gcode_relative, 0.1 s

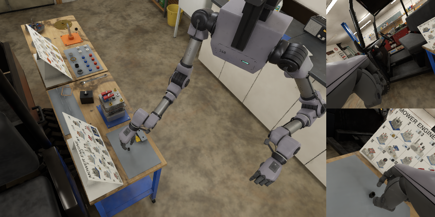R 558 -293 47, -1 0 -100, 97 -24 -1, 15, tips 15 25 125, 22 67 125, 5 44 74, -11 40 66, -27 38 60. L 436 359 280, 32 -14 -94, -94 9 -34, 0, tips 21 -44 80, 20 -47 125, 5 -44 74, -11 -40 66, -27 -37 60. Base. Camera 1036 167 1256, -55 -30 -78, -57 81 9

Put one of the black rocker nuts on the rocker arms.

T1 G91 G1 X0.0 Y0.0 Z0.0 A0.0 B0.0 C0.0 S15.3
